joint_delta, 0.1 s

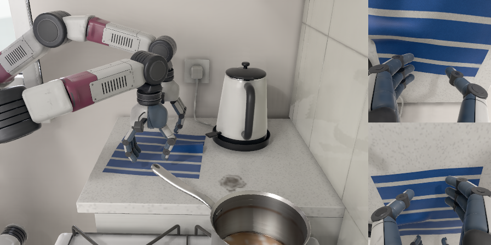R joints 136 -2 77 42 114 96 49, 735 -2 958, -2 0 -100, -99 10 2, 60, tips 0 -40 145, 23 38 146, 0 38 146, -23 38 146. L joints 157 -3 6 55 -3 -75 2, 762 180 959, 1 0 -100, -100 10 -1, 60, tips 0 40 145, 23 -38 147, 0 -38 147, -23 -38 147. Torso joints 70. Camera 843 -807 1416, -2 91 -41, 100 2 0

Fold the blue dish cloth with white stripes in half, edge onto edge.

R492491497480498499489501t500500500i500501500m500501500r500501500 L491500500494499502500501t500501500i500500500m500500500r500500500
